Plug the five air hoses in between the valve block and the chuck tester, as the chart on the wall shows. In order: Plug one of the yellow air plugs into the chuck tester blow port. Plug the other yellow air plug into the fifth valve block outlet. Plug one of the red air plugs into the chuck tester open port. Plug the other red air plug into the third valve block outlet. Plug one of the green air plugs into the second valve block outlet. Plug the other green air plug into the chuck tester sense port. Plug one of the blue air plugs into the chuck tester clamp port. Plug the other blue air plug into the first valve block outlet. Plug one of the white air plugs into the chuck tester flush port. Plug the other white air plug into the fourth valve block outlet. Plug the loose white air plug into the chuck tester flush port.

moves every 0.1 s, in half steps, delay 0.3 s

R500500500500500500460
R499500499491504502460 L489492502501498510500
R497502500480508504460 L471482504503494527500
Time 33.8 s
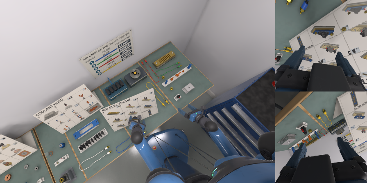C571 R577749302451557566413465466094e641702193 L486751280495583555408475530094e532712181

R495502507470510503500 L452468503503492537500
R495500515464512502460 L436454503503492540500
R494492535467514505462 L428442503502490541500
R492484560474516507500 L428436500502490541500
R493478570485514510500 L433440500501490537500
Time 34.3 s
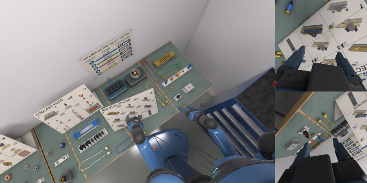C571 R576750302454567558412458478063e640705196 L478746280476579556414456525094e531712178

R495478569498512513500 L441448499500490530500
R495480555501512513500 L452456497499490525500
R495484537501512513500 L463468495500490527500
R498492518500510508500 L479480497500492521500
R500496506 L493492498
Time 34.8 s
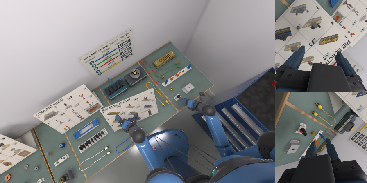C571 R574745319454571554415448497032e627714211 L460730280446566553432429518094e529713181

hold
hold
hold
B503499504
B509497513
B518495526
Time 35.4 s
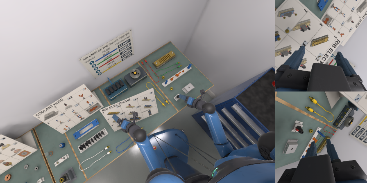C571 R573743322454569556418443502032e626715215 L456727279437559550440422516094e528714181

L500502506498500501500 B526493538
R498504510498500501500 B532492546
B536491551
B537490555
B536491554
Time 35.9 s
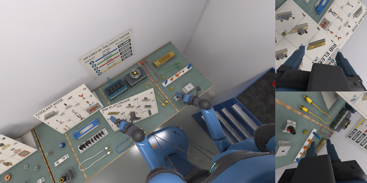C571 R565743329450569552418443495032e625715226 L451726277433559545439422511094e529714185

B532492548
B527493540
B520495530
B512497518
hold
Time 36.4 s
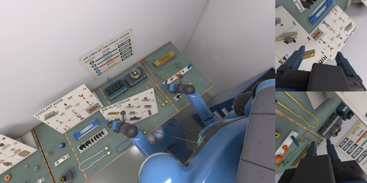C571 R538744347440569541421443480032e617715257 L437727273425559530438422499094e532714198

hold
hold
hold
hold
hold
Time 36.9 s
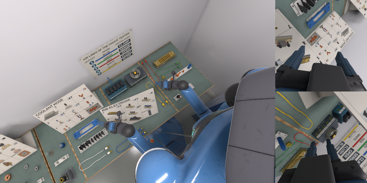C571 R529744350438569537422443475032e614715266 L433727271423559526438422496094e533714201

E494500
E473497
E442494
E413491
E398490
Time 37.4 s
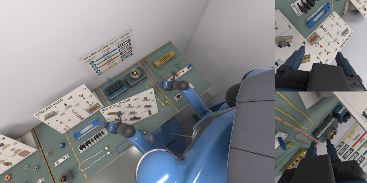C571 R529743350438569537422443475032e614715265 L433727271423559526438422496094e533714201

E403491
E428493
hold
hold
hold
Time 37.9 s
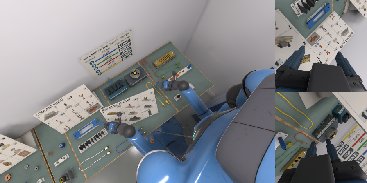C571 R529743350438569537422443475032e614715265 L433727271423559526438422495094e533714201

hold
hold
hold
hold
R506510487493488485500
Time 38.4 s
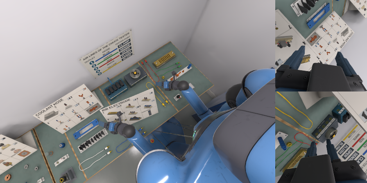C571 R529743350438569537422443475032e614715265 L433727271423559526438422495094e533714201

R513524470487476469500
R520540450486472464500
R526552435486472464500
R530558428486470461500
R532558430484470457500
R529552433483470454500
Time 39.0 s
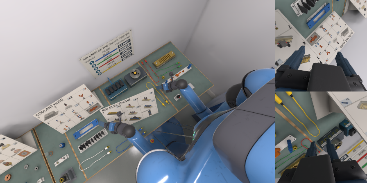C571 R533750342450584521416458465032e612716269 L433727271423559526438422496094e533714201

R526548438484472453500
R523548445484474453500
R520548453486476456500
R512548469491486472500
R506544485496494488500
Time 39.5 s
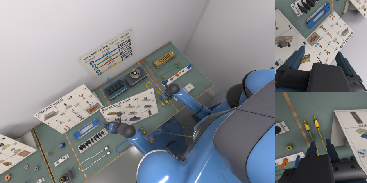C571 R541765323487599499417488445032e612717274 L433727271423559526438422495094e533714201

R503526495
R501508498500500500500
R500500500
hold
hold
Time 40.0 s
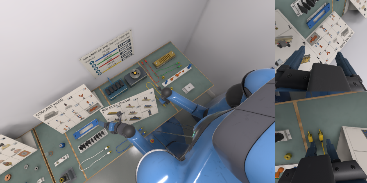C571 R544776317505600493422500438032e609718279 L433727271423559526438422496094e533714201

hold
R500522500
R501544498500502500500
R501546498
R501542498
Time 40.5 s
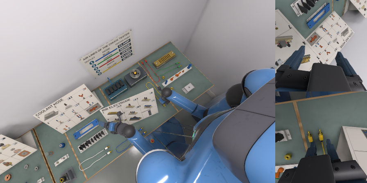C571 R544776318505600493422500438032e609718279 L433727271423559526438422496094e533714201

R500534500
R500524500
R500514500
R501506498
hold
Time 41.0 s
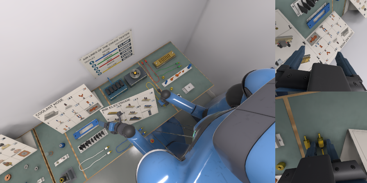C571 R544788317506600493421500439032e608718280 L433727271423559526438422496094e533714201

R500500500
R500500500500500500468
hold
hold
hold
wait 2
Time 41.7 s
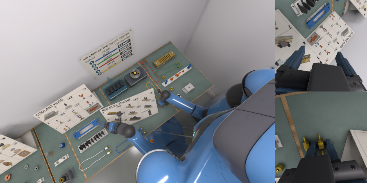C571 R544789317505600493421500439032e608718280 L433727271423559526438422496094e533714201

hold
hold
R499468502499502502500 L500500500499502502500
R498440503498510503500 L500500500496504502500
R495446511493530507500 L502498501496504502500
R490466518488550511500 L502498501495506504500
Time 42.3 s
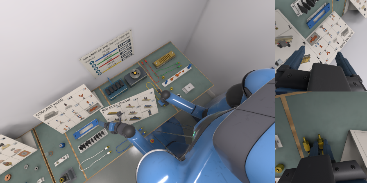C571 R544788317505600493421500439016e608718280 L433727271423559526438421496094e533714201

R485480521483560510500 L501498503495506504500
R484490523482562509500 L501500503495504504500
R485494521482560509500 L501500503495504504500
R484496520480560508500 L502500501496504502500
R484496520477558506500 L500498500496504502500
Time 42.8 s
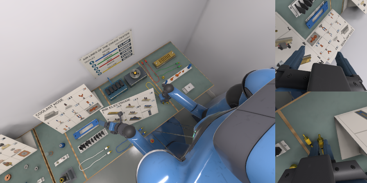C571 R541777321492598483404488475016e607718279 L433726271423558527441420502094e533713201

R482498522476558503500 L499498502496504502500
R482500522474558502500 L501498503498504503500
R480498522474558502500 L501500503497504505500
R479498520473556501500 L499500502495504504500
R476498520470556498500 L500498500496504502500
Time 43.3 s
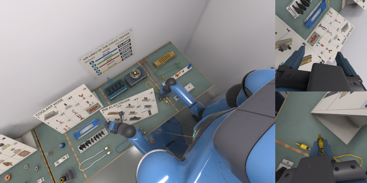C571 R537777327474592472408485535016e602719281 L433726272423557528443418508094e533713201

R475498522468556497500 L500498500496504502500
R475500522469554496500
R472500522469552496500 L499500502497502501500
R469498524467554494500 L499500502496504502500
R466498525465552491500 L499500502496504502500
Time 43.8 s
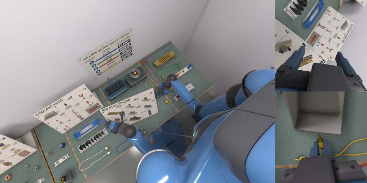C571 R530776333458584465440503580016e598719286 L433726272422556528446417513094e533713200

R465498527465552488500 L499500502497504501500
R461496532466552486500
R456494535467552484500 L497500501499502502500
R453494540468552483500
R451492546469552481500 L499502502498502499500
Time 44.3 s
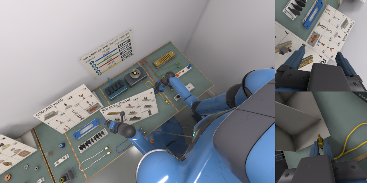C571 R521776340447576464488536593016e594719293 L433726272422556529447417517094e533713200

R448490554469552478500
R443490558471552475500 L498502499
R440496563475552476500 L498504499499500497500
R443506561479548478500 L498504499499502497500
R461526539486530485500 L498502499498504499500
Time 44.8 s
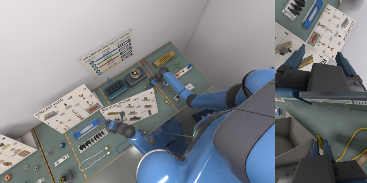C571 R506774353444576468540559570016e585716305 L433727273423556530447417519094e533713201

R479542512495512494500 L500500500497504501500
R493532500499504497500
hold
R503500499
hold
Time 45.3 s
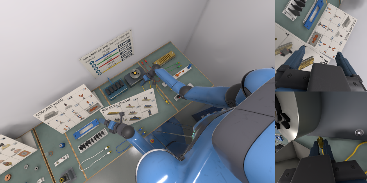C571 R495781363447580473566559546016e573709318 L432728273424557531447418521094e534713202

hold
R501498503493496495500
R501496506488490492500
R501496506487488491500
R501496506487488491500
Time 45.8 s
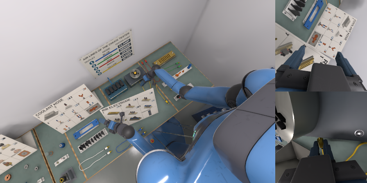C571 R495781363448581473566559546016e573709318 L432727272424557531447418521094e534713202

R498496506492492494500
R495498507
R494500508
R494498508
R497498508
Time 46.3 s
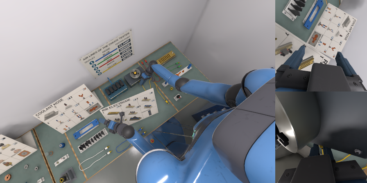C571 R495780365456580460566559546016e565701329 L432727273424557531447418521094e534713202

hold
hold
hold
R495500511
R491500516
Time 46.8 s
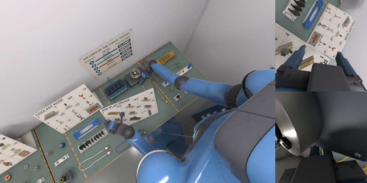C571 R494780366456581460566559546016e563698332 L432727272424557531447418521094e534713202

R488500521
R486500524
R486500527
R486500527
R489500526498490499500
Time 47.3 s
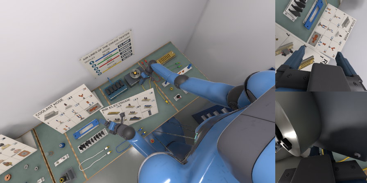C571 R494780366455581462568559544016e562696334 L433727271424557531447418521094e534713202

hold
hold
R493514514498500499500 L489508519 B500500500
hold
hold
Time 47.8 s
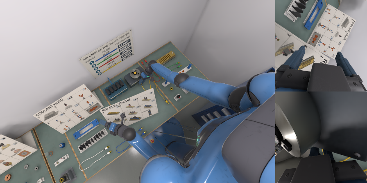C571 R493780366454581463568559543016e560693336 L434726270424557531447418521094e534713202

R493512514
hold
R493512514
R494510513
R495508511
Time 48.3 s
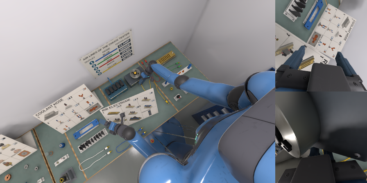C571 R493780366454581463569559543016e562696333 L433727271424557531447418521094e534713202

hold
R497506508
hold
R497504505
R498502503
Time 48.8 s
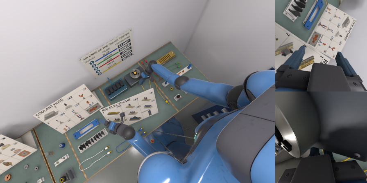C571 R493780366454581463569559543016e563698332 L433727271424557531447418521094e534713202

R499502502
R499500502
hold
R497500505
R497500508
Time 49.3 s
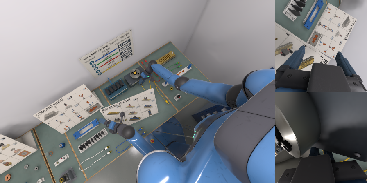C571 R493780366454581463569559542016e564699331 L433727272424557531447418521094e534713202

R495500511
hold
hold
hold
R497500508
